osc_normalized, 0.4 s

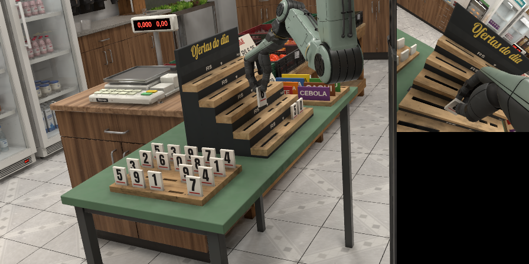R 319 -291 972, 0 3 -100, 88 -47 -2, 3, tips 20 45 149, 31 66 150, 8 68 150, -13 51 67. Base. Camera 19 1319 1391, 30 -90 -32, -95 -27 -13

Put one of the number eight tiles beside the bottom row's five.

[-0.275, -0.320, -0.238, -0.034, -0.056, 0.205, 1.00, 0.000, 0.000, 0.000, 0.000, 0.000, 0.000, 0.000, 0.000, 0.000, 0.000, 0.000, 0.000, 0.000, 0.000, 0.000]
